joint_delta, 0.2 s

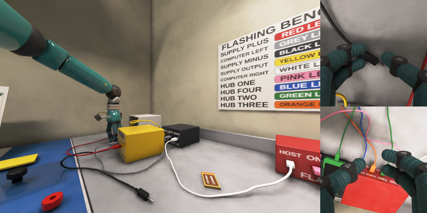R joints 119 75 -68 111 111 -100 -36, 447 -194 214, 0 0 -100, -21 98 0, 21, tips 0 -19 146, 12 19 147, -12 19 147. L joints 124 100 -125 87 -70 65 90, 458 544 22, 0 0 -100, 5 100 0, 20, tips 0 19 145, 12 -18 147, -12 -19 147. Torso joints 406. Base. Head 36 0. Camera 172 53 187, 81 59 0, 59 -81 0

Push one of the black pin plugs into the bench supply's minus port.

R500500500500500500500501t500500500i500500500m500500500 L508506506502496514504501t500500500i500500500m500500500 B500500500 E500500
